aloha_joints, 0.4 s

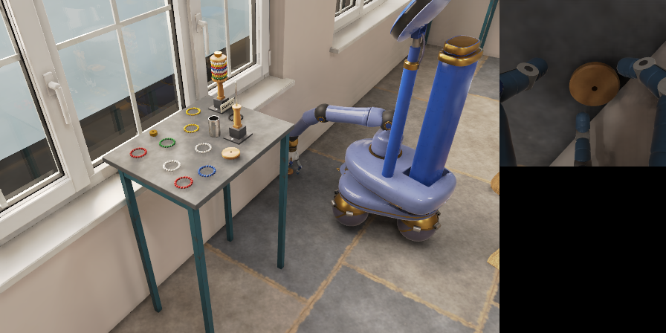R joints -22 92 -20 55 34 37 -20, 597 107 33, 0 0 -100, 97 24 0, 79, tips 0 -48 147, 41 24 147, -41 24 147. Torso joints 11. Base. Camera -848 1601 1609, 62 -50 -60, -64 -77 -2
[-0.377, 1.612, -0.353, 0.965, 0.599, 0.654, -0.349, 0.56, 0.000, -0.048, 0.147, 0.041, 0.024, 0.147, -0.041, 0.024, 0.147, 0.011, 0.000, 0.000, 0.000]

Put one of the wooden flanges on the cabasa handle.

[-0.370, 1.653, -0.355, 0.913, 0.596, 0.659, -0.336, 0.56, 0.000, -0.048, 0.147, 0.042, 0.024, 0.147, -0.041, 0.024, 0.147, 0.011, 0.000, 0.000, 0.000]
